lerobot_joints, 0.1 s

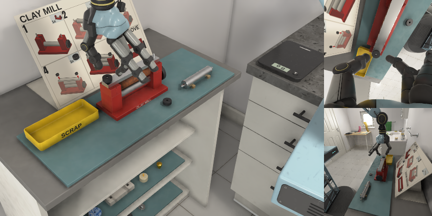R joints -25 32 -23 102 16 49 166, 710 92 177, 0 0 -100, -99 -16 0, 43, tips 0 -34 176, 30 125 157, 0 32 178, -30 125 157. Torso joints 529. Camera 101 723 736, 44 -64 -63, -82 -57 1
{"j1.pos": -25.1, "j2.pos": 31.6, "j3.pos": -22.7, "j4.pos": 102.2, "j5.pos": 15.8, "j6.pos": 49.4, "j7.pos": 165.7, "grip.pos": 29, "thumb_x.pos": 0.0, "thumb_y.pos": -34.4, "thumb_z.pos": 176.2, "index_x.pos": 30.3, "index_y.pos": 124.5, "index_z.pos": 156.9, "middle_x.pos": 0.0, "middle_y.pos": 32.3, "middle_z.pos": 178.2, "ring_x.pos": -30.3, "ring_y.pos": 124.8, "ring_z.pos": 157.0, "t1.pos": 529.5}

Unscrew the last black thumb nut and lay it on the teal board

{"j1.pos": -31.5, "j2.pos": 34.2, "j3.pos": -31.2, "j4.pos": 101.8, "j5.pos": 22.5, "j6.pos": 50.3, "j7.pos": 172.8, "grip.pos": 28, "thumb_x.pos": 0.0, "thumb_y.pos": -34.5, "thumb_z.pos": 176.1, "index_x.pos": 30.3, "index_y.pos": 124.0, "index_z.pos": 157.7, "middle_x.pos": 0.0, "middle_y.pos": 32.5, "middle_z.pos": 178.1, "ring_x.pos": -30.3, "ring_y.pos": 124.2, "ring_z.pos": 157.4, "t1.pos": 529.6}
